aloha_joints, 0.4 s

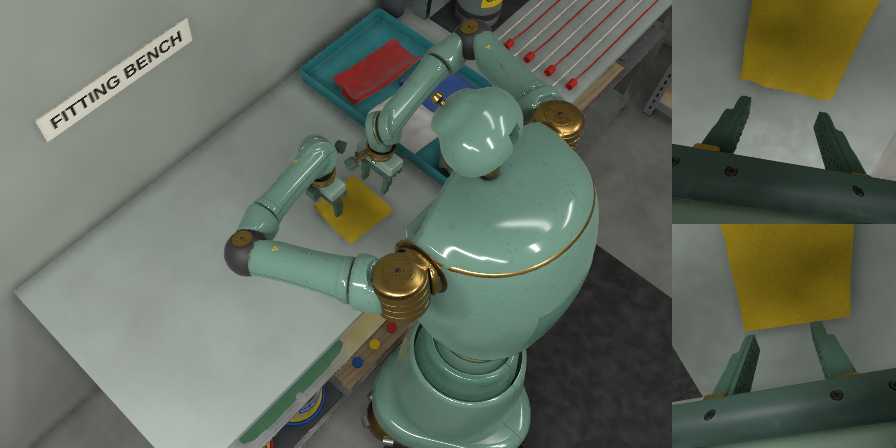R joints 97 26 -107 116 103 -85 26, 425 -63 848, 0 6 -100, 100 1 0, 54. L joints 88 28 -92 107 110 -97 17, 464 69 862, -6 -8 -99, -100 3 6, 65. Torso joints 288. Base. Camera -157 711 2330, 33 -36 -87, -73 -69 1
[1.537, 0.493, -1.613, 1.869, 1.922, -1.697, 0.300, 0.59, 1.696, 0.453, -1.868, 2.025, 1.790, -1.476, 0.459, 0.49, 0.288, 0.000, 0.000, 0.000]

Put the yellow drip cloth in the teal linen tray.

[1.497, 0.458, -1.599, 1.788, 1.880, -1.673, 0.217, 0.66, 1.656, 0.517, -1.808, 1.887, 1.842, -1.424, 0.280, 0.66, 0.288, 0.000, 0.000, 0.000]
